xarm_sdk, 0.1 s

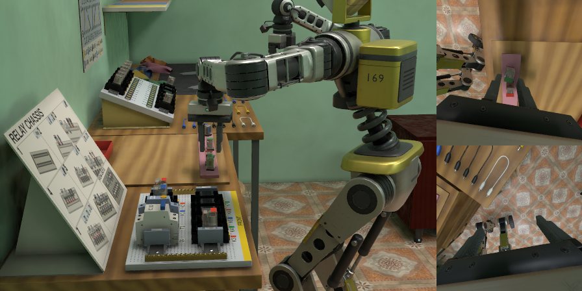R 384 -242 204, 0 0 -100, 0 -100 0, 110. L 280 338 79, 0 0 -100, 90 43 0, 33. Base. Camera -574 1546 515, 54 -79 -28, -83 -56 -1
right.set_servo_cartesian([383.9, -242.4, 203.8, -180.0, 0.0, 0.0])
right.set_gripper_position(850)
left.set_servo_cartesian([279.6, 337.8, 79.3, 179.8, -0.1, 115.4])
left.set_gripper_position(256)
base.move(0.0, 0.0, 0.0)

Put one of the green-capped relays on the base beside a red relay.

left.set_servo_cartesian([279.6, 337.8, 75.3, 179.8, -0.1, 115.4])
